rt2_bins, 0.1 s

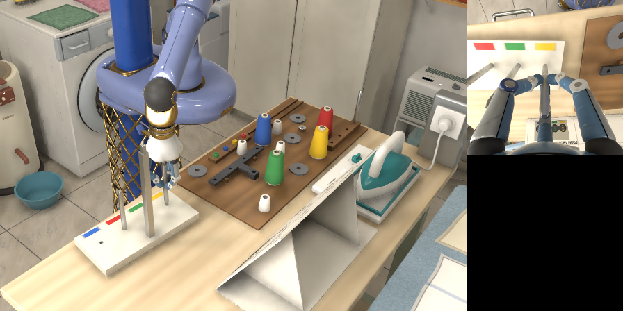R 383 -415 101, 0 0 -100, 61 79 0, 6, tips 0 -12 146, 10 5 146, -9 5 146. Base. Camera 1094 -1110 916, -47 65 -59, 79 61 4

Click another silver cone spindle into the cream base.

0 128 128 128 128 128 128 255 128 129 128 128 128 128 128 128 128 128 128 128
